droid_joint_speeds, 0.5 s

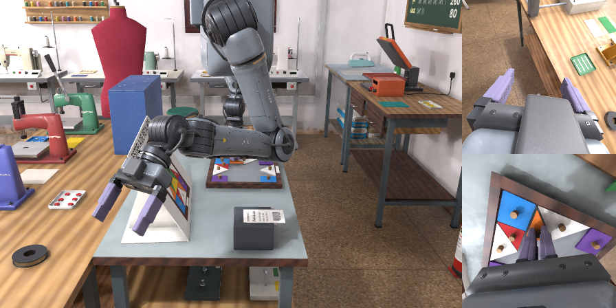R joints -19 74 -94 127 35 -48 -49, -54 -302 885, 0 0 -100, -92 -39 0, 11. L joints -24 -5 41 134 0 -64 16, 306 563 1096, 49 59 -64, 77 -64 0, 94. Torso joints 598. Base. Camera 202 1301 1489, -14 -93 -34, -99 15 0

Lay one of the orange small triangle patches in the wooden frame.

[0.02, 0.00, 0.02, -0.05, -0.09, 0.02, 0.08, 0.68, 0.00, 0.00, 0.00, 0.00, 0.00, 0.00, 0.00, 0.00, 0.000, 0.000, 0.000, 0.000]
